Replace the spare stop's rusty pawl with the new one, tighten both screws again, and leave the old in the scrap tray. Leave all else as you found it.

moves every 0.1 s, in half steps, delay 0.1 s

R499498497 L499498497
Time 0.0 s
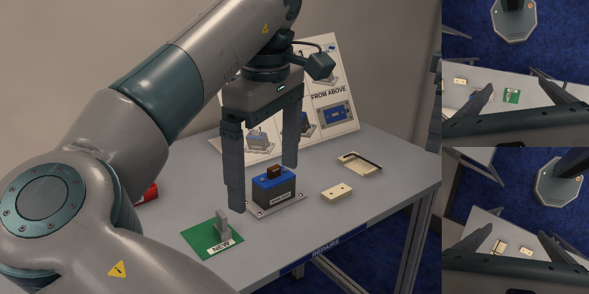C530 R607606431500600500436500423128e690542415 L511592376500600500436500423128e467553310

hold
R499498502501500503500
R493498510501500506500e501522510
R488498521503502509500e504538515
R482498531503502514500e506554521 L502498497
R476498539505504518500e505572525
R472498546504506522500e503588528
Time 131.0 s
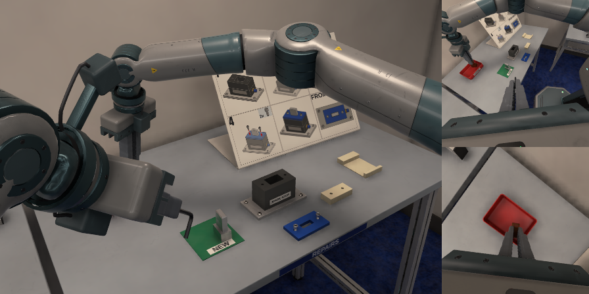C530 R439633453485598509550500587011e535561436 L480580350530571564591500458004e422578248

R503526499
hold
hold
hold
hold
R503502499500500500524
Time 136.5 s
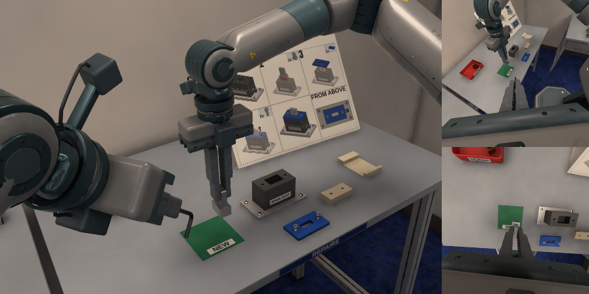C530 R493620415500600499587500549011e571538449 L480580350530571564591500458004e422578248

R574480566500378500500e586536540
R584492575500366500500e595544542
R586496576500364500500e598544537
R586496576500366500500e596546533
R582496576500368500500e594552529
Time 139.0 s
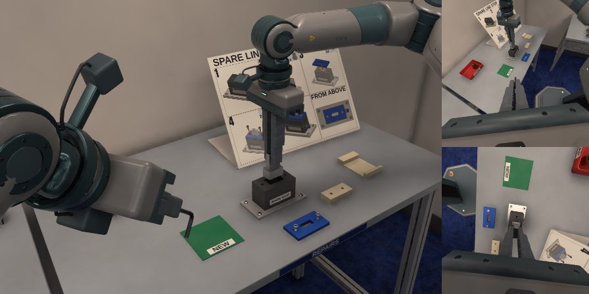C530 R521621440501600500447500585011e605556461 L480580351530571564591500458004e422578248

hold
hold
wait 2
R498498499
R498500499
R498506499
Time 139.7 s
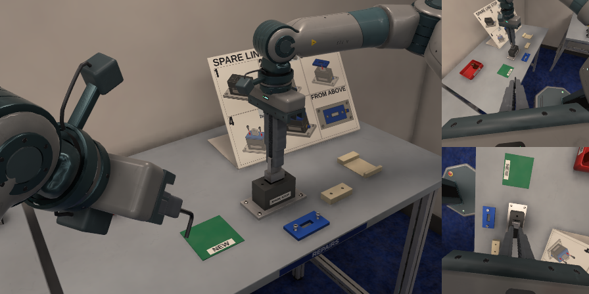C530 R522623440501600500448501585011e605557461 L480580351530571564591500458004e422578248

R501510498
R501510498
hold
hold
hold
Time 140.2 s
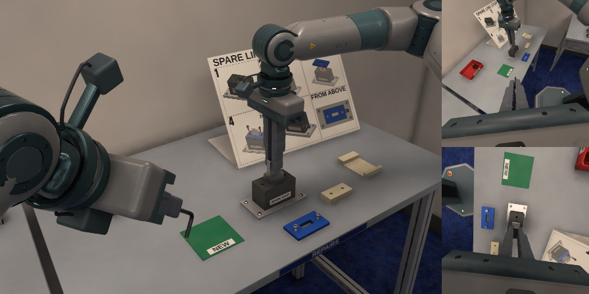C530 R522625440501600500448500585011e605558461 L480580351530571564591500458004e422578248

hold
R502512497
R502524497
R502532497
R501526498
R501516498
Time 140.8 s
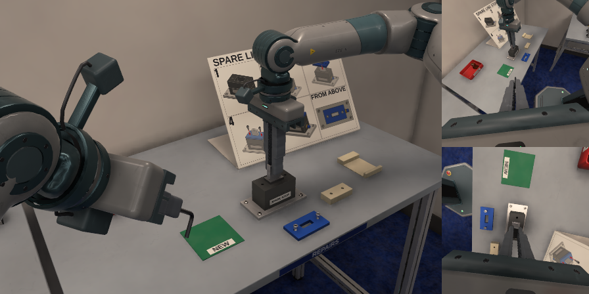C530 R522629440501600500448500585011e605560462 L480580351530571564591500458004e422578248

hold
hold
hold
hold
R501502498500500500540
R501502498500500500540
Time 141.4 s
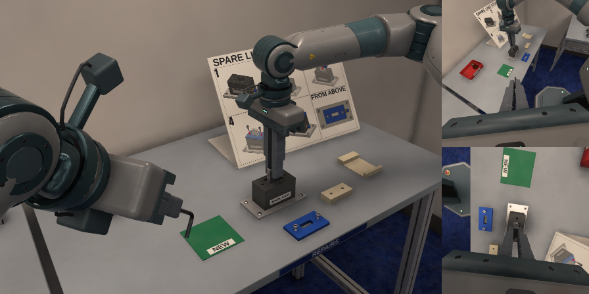C530 R522630440501600500448500585011e605561462 L480580351530571564591500458004e422578248

R501502498500500500540
R503498499500500500516
hold
hold
R501484498
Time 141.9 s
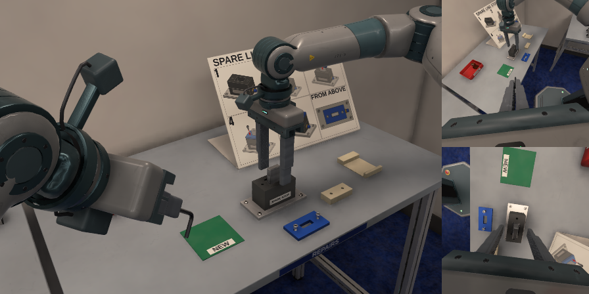C530 R522630440501600500448500585066e605561462 L480580351530571564591500458004e422578248

R501460498
R509442487
R522440464e509470494
R539454437e516472494
R553474413500498500500e521476494
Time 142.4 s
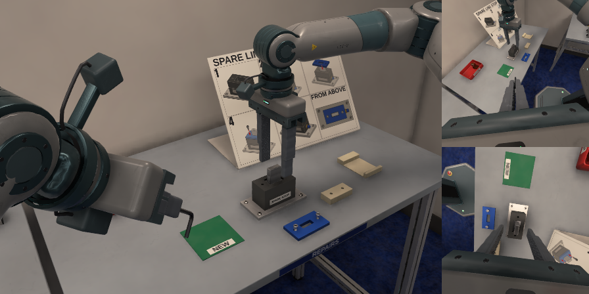C530 R523622438501600500448500585066e606557461 L480580351530571564591500457004e422578248

R561494401
R561512397
R553536413498498499500
R538564439
R522588467
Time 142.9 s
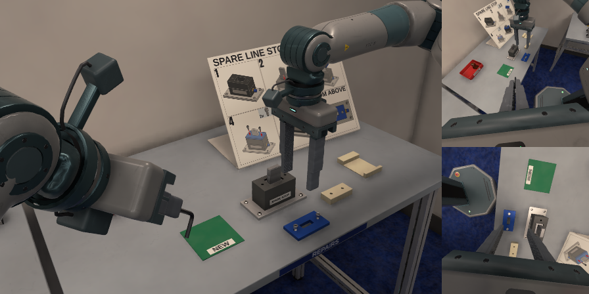C530 R534623419501600501447499585066e609556461 L480580350530571564591500458004e422578248

R512602486e491550511
R506588494e496540509
R505556496e498526506
hold
hold
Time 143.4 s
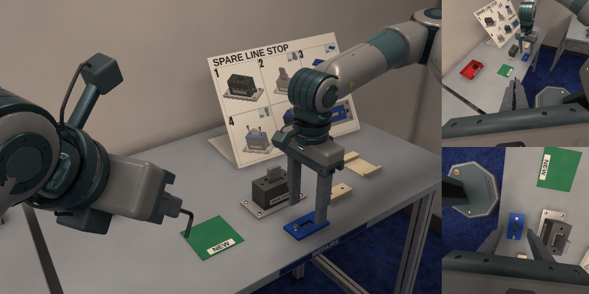C530 R536640417501600500446501584066e608563462 L480580351530571563591500458004e422578248

hold
hold
R500520500
R501538503
R502546501
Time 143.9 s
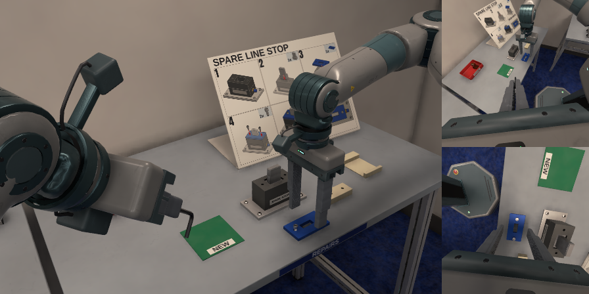C530 R536643417501600500446501584066e608565462 L480580351530571564591500458004e422578248

R502538501
R503522499
R503510499
hold
hold
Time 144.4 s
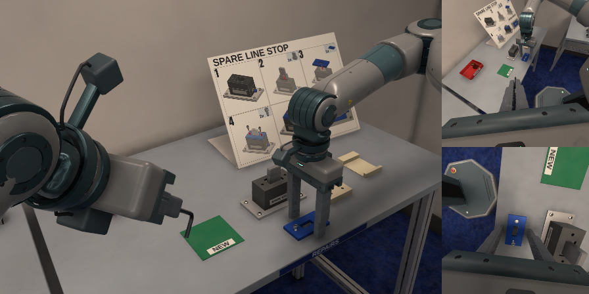C530 R536648417501600500446501584066e607568463 L480580351530571564591500458004e422578248

hold
R501498498500500500460
R501498498500500500460
R501498498500500500460
R501498498500500500490
R501498498500500500490
R501498498500500500490
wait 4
R501470498
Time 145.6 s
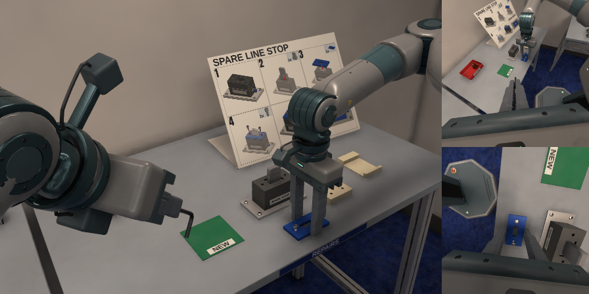C530 R536648417501600500446501584047e607568463 L480580351530571564591500458004e422578248

R500442500
R500418500e509456494
R500410500e507452493
R501408498e510448492
R500408500500500500500
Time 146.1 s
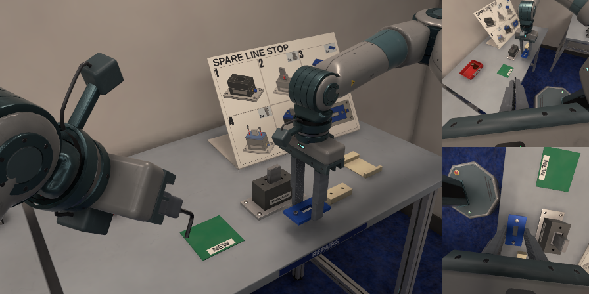C530 R536634417501600500446501584047e609560462 L480580351530571564591500458004e422578248

R498410503
R492414512
R474434543
R452454576
R434478603e477502502
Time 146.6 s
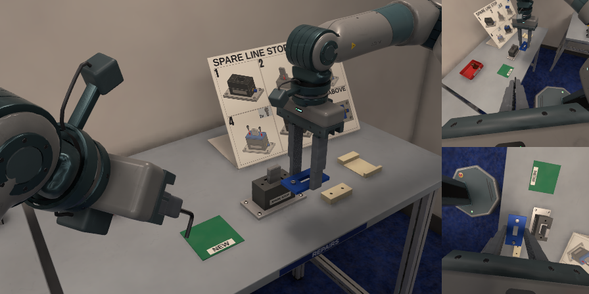C530 R531618425501600499446501584047e610554460 L480580350530571564591500458004e422578248

R429492611e466504501
R442510591
R460524564
R480524534
hold
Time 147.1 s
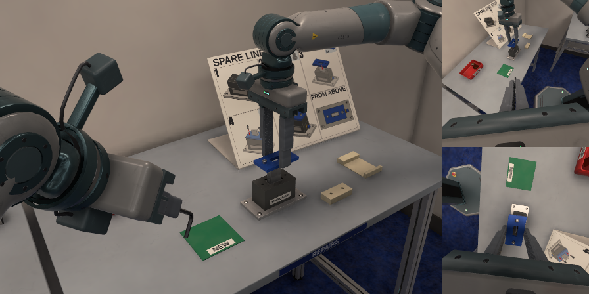C530 R522621439501600499447501585047e605556461 L480580351530571564591500458004e422578248

hold
hold
hold
R503506499502502501500
R503514499
R503520499500504500500
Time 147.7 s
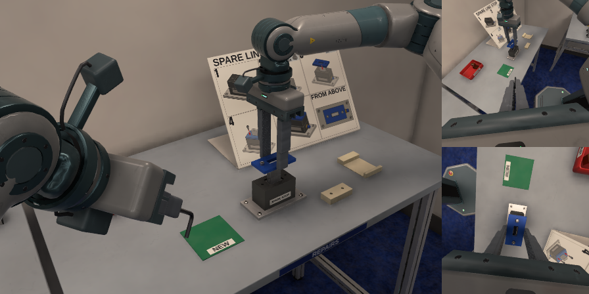C530 R521622440501600500447500585047e605557461 L480580351530571564591500458004e422578248

R503520499500502500500
hold
hold
hold
hold
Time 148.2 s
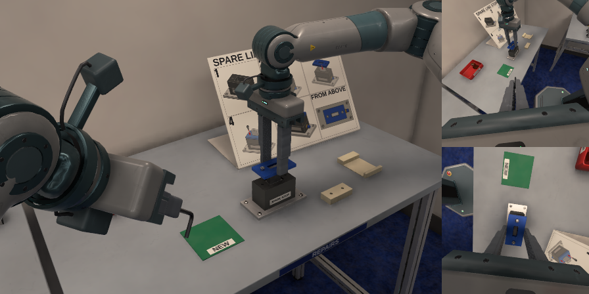C530 R522625440501600500448500585047e605558461 L480580351530571564591500458004e422578248

R502510497
R502522497
R501532498
R501534498
R501530498
R502524497
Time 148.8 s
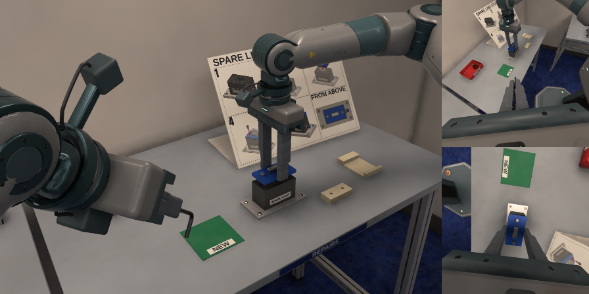C530 R522630440501600500448500585047e605561462 L480580351530571564591500458004e422578248

R501514498
hold
hold
hold
R501502498500498500515
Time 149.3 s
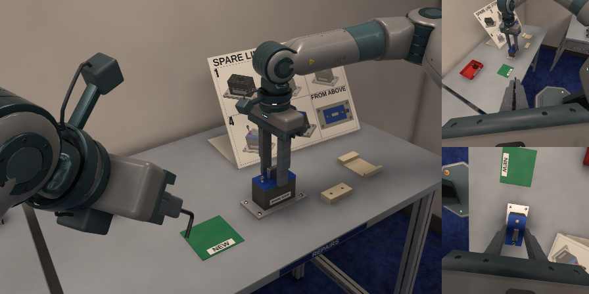C530 R522632440501600500448500585047e605562462 L480580351530571564591500457004e422578248

R501502498500498500511
hold
hold
R501492498
R503468499
R501438498e499468494
